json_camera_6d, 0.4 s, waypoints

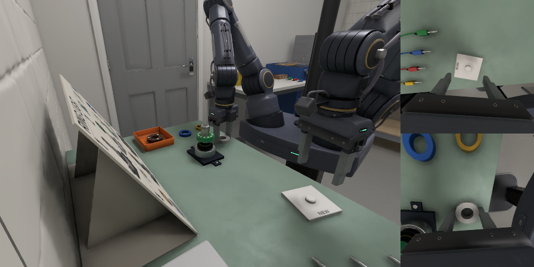R 84 16 772, 1 91 41, 74 -28 61, 53. L 249 71 433, 1 91 41, -38 -37 85, 75. Base. Camera 1223, 0 -91 -41
{"right": {"position": [0.084, 0.016, 0.772], "rotation": [-0.674, -0.299, 0.675, 0.739, -0.280, 0.613], "gripper": 0.053}, "left": {"position": [0.249, 0.071, 0.433], "rotation": [-0.924, 0.161, -0.346, -0.382, -0.373, 0.845], "gripper": 0.075}, "base": [0.000, 0.000, 0.000]}

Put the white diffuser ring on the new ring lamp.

{"right": {"position": [0.083, -0.001, 0.764], "rotation": [-0.681, -0.295, 0.670, 0.732, -0.286, 0.618], "gripper": 0.047}, "left": {"position": [0.249, 0.071, 0.433], "rotation": [-0.924, 0.161, -0.346, -0.382, -0.373, 0.845], "gripper": 0.075}, "base": [0.000, 0.000, 0.000]}
